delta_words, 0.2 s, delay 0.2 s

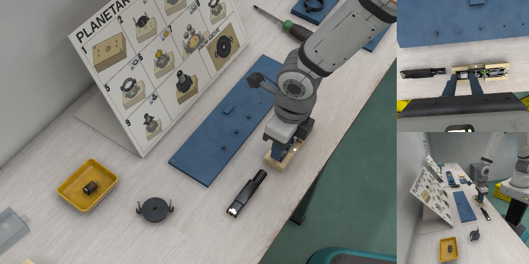R 199 914 627, 0 100 0, 57 0 82, 30. Base. Camera 955, 3 81 59, 100 -3 0

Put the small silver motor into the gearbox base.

R left 1 up 6 near 1 cw 2 B500500500
